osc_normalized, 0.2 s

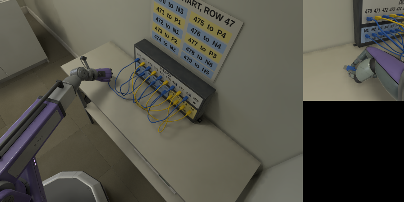R 625 461 41, 27 59 -76, 91 -42 -1, 0, tips 15 35 122, 16 60 122, 7 33 70, -8 29 64, -17 31 57. Base. Camera 419 -312 873, 33 46 -82, 85 -52 5

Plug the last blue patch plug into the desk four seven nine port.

[-0.117, -0.158, 0.016, -0.008, 0.002, -0.304, 1.00, 0.000, 0.000, 0.000, 0.000, 0.000, 0.000, 0.000, 0.000, 0.000, 0.000, 0.000, 0.000, 0.000, 0.000, 0.000, 0.000, 0.000, 0.000]
